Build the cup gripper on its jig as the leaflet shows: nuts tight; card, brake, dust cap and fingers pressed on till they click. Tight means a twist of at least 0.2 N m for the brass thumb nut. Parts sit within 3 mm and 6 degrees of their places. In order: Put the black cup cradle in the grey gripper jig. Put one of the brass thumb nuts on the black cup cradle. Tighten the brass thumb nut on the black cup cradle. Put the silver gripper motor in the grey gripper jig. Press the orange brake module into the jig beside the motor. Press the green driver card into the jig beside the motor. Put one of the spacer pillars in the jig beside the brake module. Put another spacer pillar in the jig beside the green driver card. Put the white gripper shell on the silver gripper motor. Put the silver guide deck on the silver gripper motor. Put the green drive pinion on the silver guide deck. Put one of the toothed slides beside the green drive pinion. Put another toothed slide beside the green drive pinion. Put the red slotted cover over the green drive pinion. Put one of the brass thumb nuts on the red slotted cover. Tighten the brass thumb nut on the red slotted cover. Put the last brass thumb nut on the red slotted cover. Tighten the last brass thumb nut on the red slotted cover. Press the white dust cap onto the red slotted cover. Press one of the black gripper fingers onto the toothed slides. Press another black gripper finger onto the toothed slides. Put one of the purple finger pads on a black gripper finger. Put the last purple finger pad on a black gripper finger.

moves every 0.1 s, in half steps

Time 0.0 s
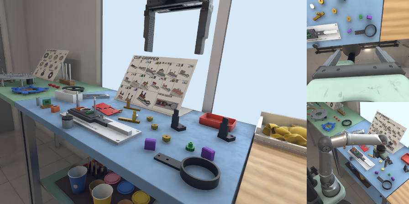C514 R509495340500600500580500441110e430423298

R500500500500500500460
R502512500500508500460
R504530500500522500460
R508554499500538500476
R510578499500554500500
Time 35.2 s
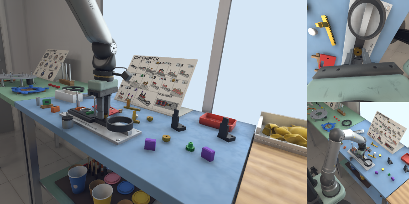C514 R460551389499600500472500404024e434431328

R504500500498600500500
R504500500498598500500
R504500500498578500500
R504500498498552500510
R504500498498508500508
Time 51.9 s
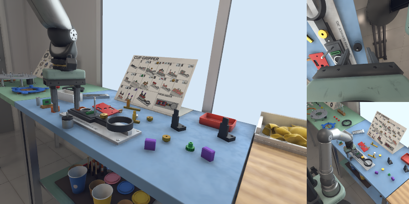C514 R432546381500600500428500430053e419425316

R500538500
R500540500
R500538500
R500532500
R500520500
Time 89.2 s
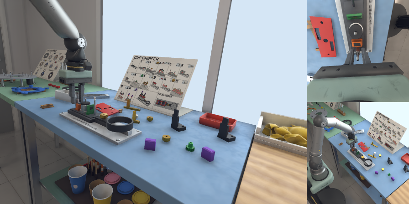C514 R426546413500600500442500418022e390429354

R498432504
R495428514
R483466541500502500500
R472512570
R470544576500502500500
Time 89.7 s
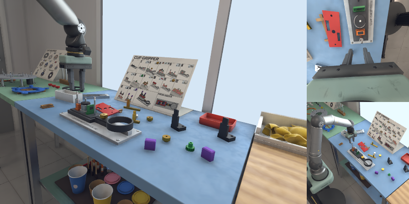C514 R423535420500600500441500419032e388429354

R472556566500502500500
R478550550
R485536537
R490518519
R497508508
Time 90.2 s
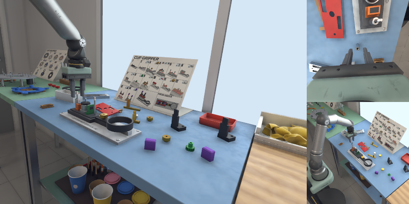C514 R417546434500600500441500419032e389435367

R500502502
hold
hold
hold
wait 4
R500516498
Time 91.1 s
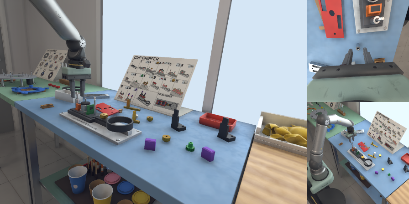C514 R417547435500600500441500419032e389435367

R500530498
R502536500
R500532500
R500520500
R500508500
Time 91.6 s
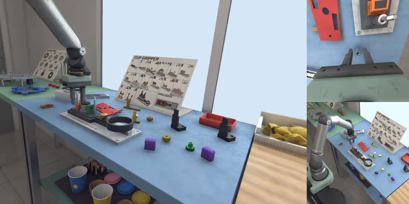C514 R417555435500600500441500419032e390438371

R500502500
hold
R500500500500500500468
hold
hold
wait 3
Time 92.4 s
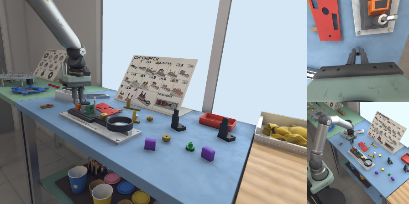C514 R417555435500600500441500419014e391438371

R502480498
R509460491
R522444474
R533434461
R540428449
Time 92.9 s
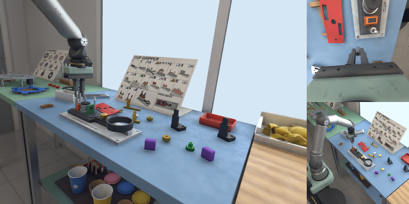C514 R421546431500600500441500419014e390433363

R547430444
R553440436
R560452431
R562464427500498500500
R564474425
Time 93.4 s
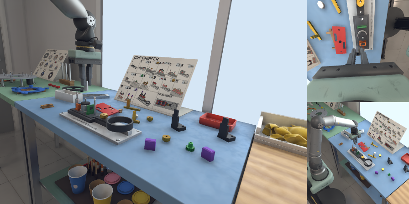C514 R435529413500600500441500419014e389427347

R560482429
R553492438
R536508457
R520520476
R511518489
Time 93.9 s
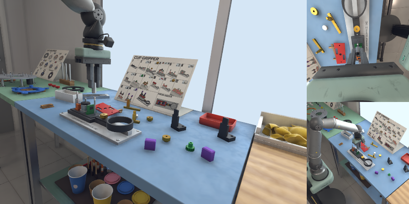C514 R449528397500600500442500419014e391426343

R504510496
hold
hold
hold
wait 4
R498502500
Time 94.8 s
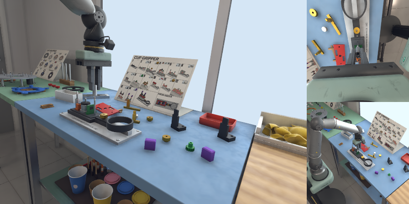C514 R450529396500600500441500419014e392426343

hold
R498504502
R500506502
R500508500
R500508498
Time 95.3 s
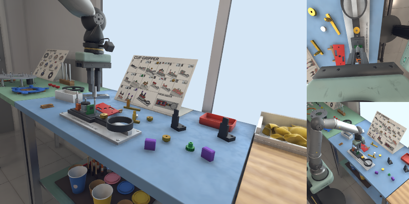C514 R449531396500600500441500419014e392426344

R500508500
R500510500
hold
hold
hold
R500520500
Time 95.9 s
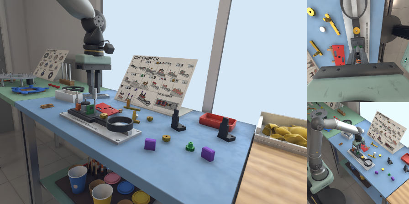C514 R450532396500600500441500419014e392426344

R500540500
R500550500
R498548500
R498538500
R498524500
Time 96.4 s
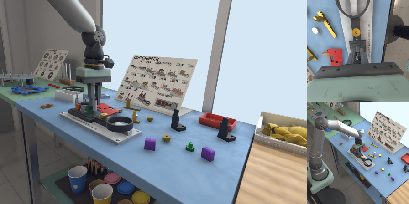C514 R450544396500600500441500419014e396429349

R498516500
R498514500
R498514500
R498512500
hold
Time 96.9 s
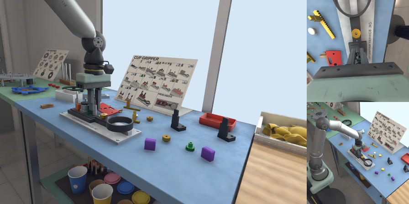C514 R450548396500600500441501419014e398430351

hold
hold
R498500500500500500510
R498500500500500500509
R500500500
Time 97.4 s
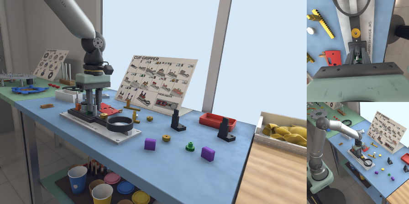C514 R449548396500600500442500419023e398430351

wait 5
R502500500
hold
hold
hold
R500480500
R500456500
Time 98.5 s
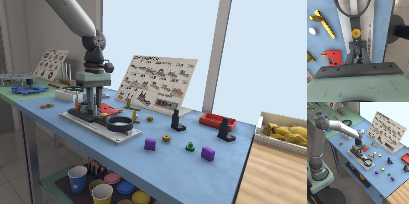C514 R450545396500600500441500419023e397429351

R498436502
R493430507500498500540
R473446532498498500540
R451468560498496500538
R440488575
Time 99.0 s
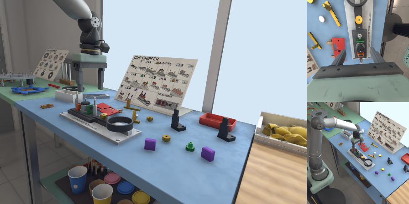C514 R442531406501600500443500418075e391427346

R436498575500496500500
R433502577500494502500
R433506577500494502500
R435512577502496500500
R437516577502496500500
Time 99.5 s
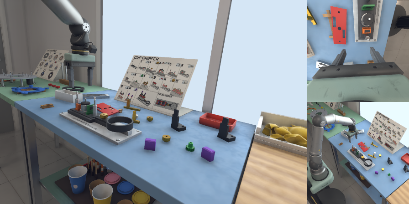C514 R426533425500600500447500415075e388429356

R437520577500496500500e498520546
R438524575500496500500
R438526573502496500500
R436526575502494500500
R438526575500494500500
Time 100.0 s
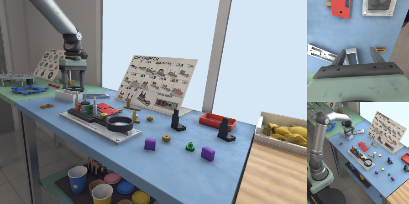C514 R408539446500600500450500413075e386436370

R438524573500496500500
R440524569502496500500
R447522562502496500500
R460516549
R471512536500498500500
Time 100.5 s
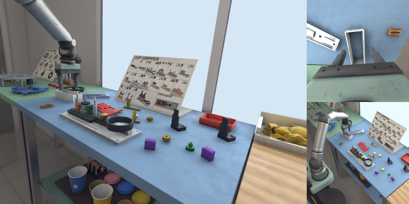C514 R393545464500600500453500412075e382446384

R484506519
R493502507
R500500502
hold
hold
hold
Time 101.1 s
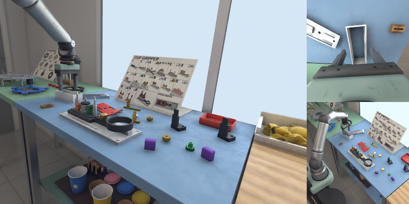C514 R391546467500600500454500411075e381448386

hold
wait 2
R500516500
R500532500
R500538500
R500532500
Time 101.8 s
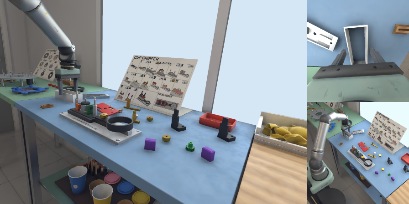C514 R391553467500600500454500411075e381450388

R500522500
R500512498
hold
hold
R500498500500500500460
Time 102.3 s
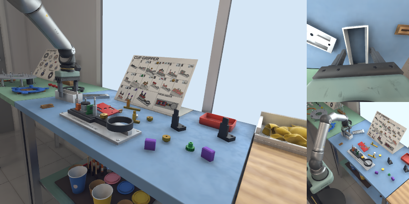C514 R391555467500600500454500411073e381451389

R500500500500500500460
R500500500500500500460
R500500500500500500490
R500500500500500500490
R500500500500500500490
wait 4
R504482496
R511464487
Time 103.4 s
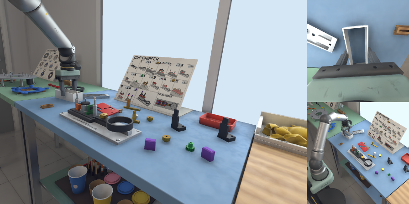C514 R391552466500600500454500411057e381450388

R527454466500502500500
R541450447500504500500
R550450434500504500500
R554450430500504500500
R554450430498506500500
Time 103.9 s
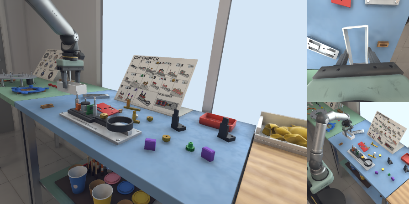C514 R402540452500600501451501413057e384438374

R554450428498506500500
R556452428500504500500
R556454428500504500500
R556462426498506500500
R559470423498506500500
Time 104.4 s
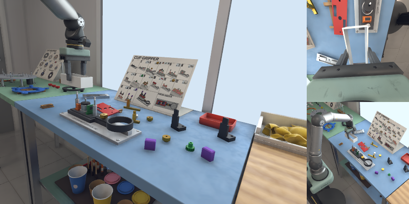C514 R418527431500600500447500415057e386429356

R561482421500504500500
R561490421500504500500
R558496425498506500500
R552502432498506500500
R541512447
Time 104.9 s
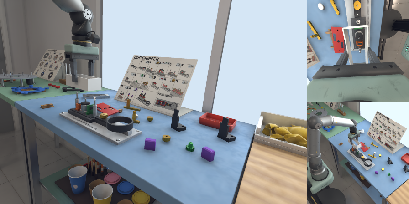C514 R434525410500600500443500418057e387425344

R527522464500502500500
R516532481
R507538493
R502540498
R500542500
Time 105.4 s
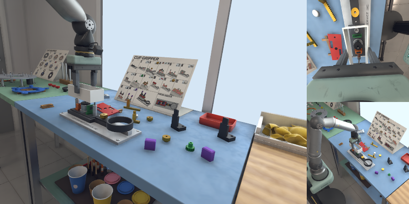C514 R438535405500600500442500418057e389426346

R500542500
R500540500
R500538500
R500534500
R500522500
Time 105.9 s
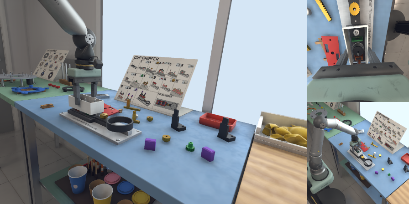C514 R438545405500600500442500418057e393429352

R498510500
hold
R500500500
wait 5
R500500500
R500502500500502500500
R500504500
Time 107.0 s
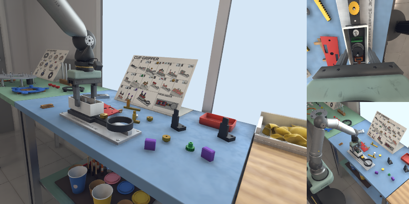C514 R438546405500600500442500419057e393429352

R500508500
R500510500
R500510500
R498506500
hold
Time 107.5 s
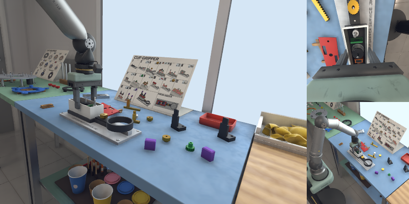C514 R438549405500600500441500419057e394430354

R500500500
hold
hold
R500500500500500500510
R500500500500500500509
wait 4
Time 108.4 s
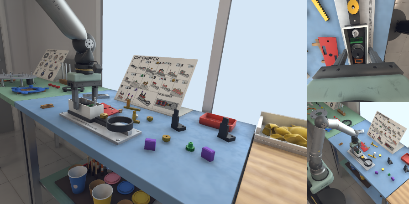C514 R438549405500600500441500419066e394430354

R500478500
R500456502500500500510
R497438516500494500500
R493434538500486500500
R485446565500476500500
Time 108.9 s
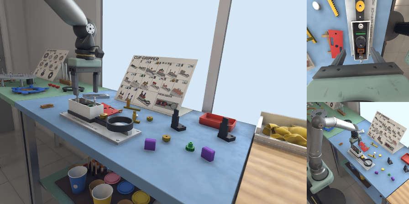C514 R437535411500600500448501415076e390427349

R481466587500468502500
R480490601500462502500
R478510600500462500500e523530560
R476524598500462500500
R480530599500464500500
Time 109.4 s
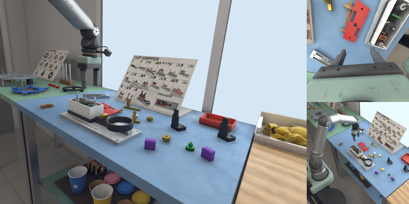C514 R431535438500600500481499402076e395434364

R480534599500464500500
R478534598502464500500
R478532597502464500500
R478532597502464498500
R480534599502464500500
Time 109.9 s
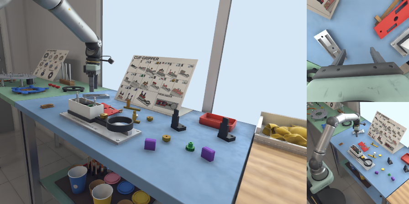C514 R425543463500600499513499401076e399450384

R480534597502464500500
R480532591502466500500
R481528583502468500500
R487524565500476498500
R490518545500484498500
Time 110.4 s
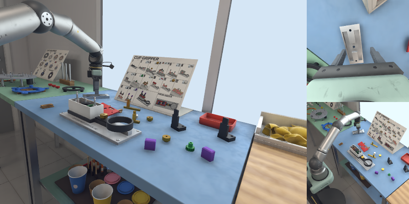C514 R420552487500600499543499410076e400473401

R496508526502490500500
R499502512
hold
hold
R500502500
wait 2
